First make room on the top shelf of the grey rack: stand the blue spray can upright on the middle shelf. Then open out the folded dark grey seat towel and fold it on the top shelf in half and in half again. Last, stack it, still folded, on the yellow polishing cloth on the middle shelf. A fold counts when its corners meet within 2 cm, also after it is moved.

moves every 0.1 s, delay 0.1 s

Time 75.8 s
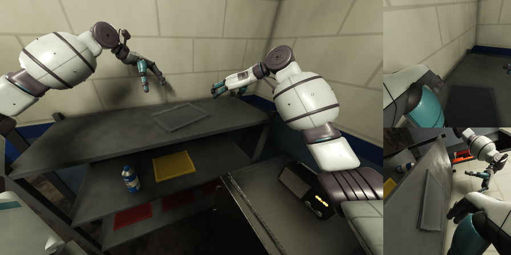C533 R546554410488573568401493490104t521496653i530620655m506620654e607580296 L457540412535592486461501408119t521514652i530370654m506370654e358542321 E525533

L522504499503505507500e512492513
L520503498504505507500e511490511
L519502499504505507500e510490510
L518500498504504507500e511489510
L516501498503504507500e510490509
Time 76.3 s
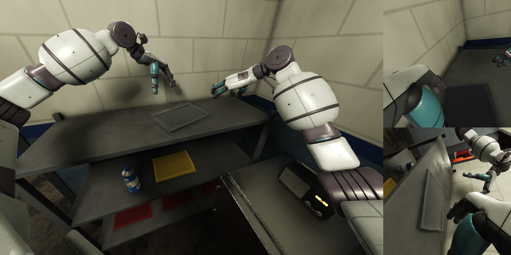C533 R546553410488572568401493490104t521496653i530620655m506620654e607580296 L468542412522597490452502412119t521514652i530370654m506370654e364537327 E525533

L515498498503504506500e509489507
L512499499503503505500e508490506
L511499499503503505500e507491505
L510500499503503505500e507490505
L509499499503502505500e505493504
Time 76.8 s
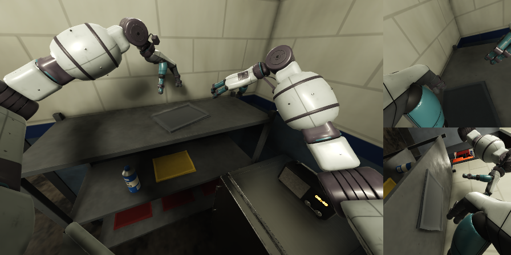C533 R547554411488573568401493490104t521496653i530620655m506620654e607580296 L475542412510599494446501416119t521514652i530370654m506370654e369532332 E525533

L508499499503502504500e506492504
L506499499502502504500e505493503
L504497499502502503500e504493502
L503501499501501503500e503496502
L503501499501501502500e503496502
